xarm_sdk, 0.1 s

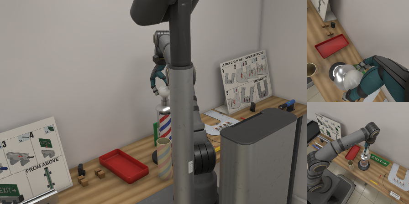R 460 -194 337, -48 -11 -87, 85 19 -49, 66, tips 12 0 105, 18 79 106, 4 79 105. Base. Camera -574 607 831, 75 -54 -39, -60 -80 -6
arm.set_servo_cartesian([460.2, -193.5, 336.5, -150.7, 0.1, 102.5])
arm.set_gripper_position(696)
arm.move_thumb(12.5, 0.3, 104.6)
arm.move_index(18.0, 78.9, 105.6)
arm.move_middle(3.5, 78.8, 105.4)
base.move(0.0, 0.0, 0.0)

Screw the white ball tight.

arm.set_servo_cartesian([458.4, -191.5, 335.2, -151.0, -0.3, 138.5])
arm.move_thumb(12.4, 0.4, 104.6)
arm.move_index(18.0, 79.6, 105.6)
arm.move_middle(3.0, 78.6, 105.5)
